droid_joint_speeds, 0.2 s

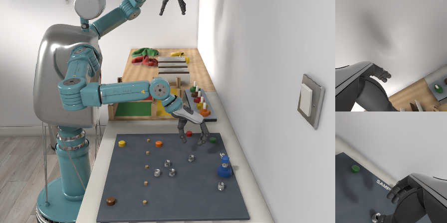R joints 123 105 -103 94 76 -57 15, 439 -643 85, 3 -1 -100, 92 -39 3, 38, tips 15 20 124, 21 73 125, 4 73 125. L joints 128 12 -56 73 66 -115 51, 562 81 413, 0 0 -100, -100 0 0, 96, tips 15 12 123, 21 -106 124, 4 -106 125. Torso joints 181. Base. Camera 103 -1614 652, 23 88 -41, 97 -25 0

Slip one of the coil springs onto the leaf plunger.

[0.16, 0.03, -0.30, -0.11, 0.00, 0.17, -0.11, 0.60, 0.000, 0.000, 0.000, 0.000, 0.000, 0.000, 0.000, 0.000, 0.000, 0.00, 0.00, 0.00, 0.00, 0.00, 0.00, 0.00, 0.00, 0.000, 0.000, 0.000, 0.000, 0.000, 0.000, 0.000, 0.000, 0.000, 0.000, 0.000, 0.000, 0.00]
